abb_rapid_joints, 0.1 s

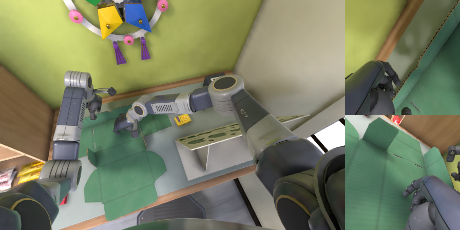R joints -8 68 -108 53 103 -29 -32, 448 181 865, 0 0 -100, 11 99 0, 49, tips 15 3 124, 15 90 125, 6 44 74, -10 40 66, -21 39 59. L joints 30 38 -36 75 9 -95 0, 518 309 933, -42 22 -88, -90 -6 42, 28, tips 16 -16 107, 17 -74 107, 6 -44 74, -10 -40 66, -21 -39 60. Torso joints 689. Base. Head -6 57. Camera 100 -7 1537, 54 -5 -84, -10 -99 0
T_ROB_R: MoveAbsJ [-8.2,68.4,-108.0,53.3,103.0,-29.1,-32.0], vmax, fine, tool0;
T_ROB_R: g_MoveTo 48.7;
T_ROB_R: Set_thumb [14.8,3.2,124.5];
T_ROB_R: Set_index [15.2,90.2,124.9];
T_ROB_R: Set_middle [6.1,43.7,74.3];
T_ROB_R: Set_ring [-9.7,40.3,66.3];
T_ROB_R: Set_little [-21.2,39.0,59.3];
T_ROB_L: MoveAbsJ [30.4,38.2,-36.0,75.1,8.9,-95.5,-0.5], vmax, fine, tool0;
T_ROB_L: g_MoveTo 27.7;
T_ROB_L: Set_thumb [15.7,-15.9,107.0];
T_ROB_L: Set_index [16.9,-73.7,107.1];
T_ROB_L: Set_middle [6.3,-43.5,74.4];
T_ROB_L: Set_ring [-9.7,-40.4,66.0];
T_ROB_L: Set_little [-21.1,-39.1,59.5];
Set_torso [689.3];
Set_base [0.0,0.0,0.0];
Set_head [-5.7,57.2];

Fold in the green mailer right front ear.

T_ROB_R: MoveAbsJ [-8.2,66.3,-108.0,51.7,103.0,-28.4,-34.0], vmax, fine, tool0;
T_ROB_R: g_MoveTo 52.4;
T_ROB_R: Set_thumb [17.5,-0.1,124.2];
T_ROB_R: Set_index [14.1,92.1,125.0];
T_ROB_R: Set_middle [6.0,43.9,73.6];
T_ROB_R: Set_little [-21.0,39.0,59.5];
T_ROB_L: MoveAbsJ [29.7,40.3,-35.5,75.1,9.2,-97.0,-0.4], vmax, fine, tool0;
T_ROB_L: g_MoveTo 29.6;
T_ROB_L: Set_thumb [15.7,-15.8,106.7];
T_ROB_L: Set_index [15.9,-77.4,107.2];
T_ROB_L: Set_middle [6.3,-44.0,74.3];
T_ROB_L: Set_ring [-9.7,-40.3,66.4];
T_ROB_L: Set_little [-21.0,-39.1,59.9];
Set_torso [688.0];
Set_base [0.0,-0.1,0.0];
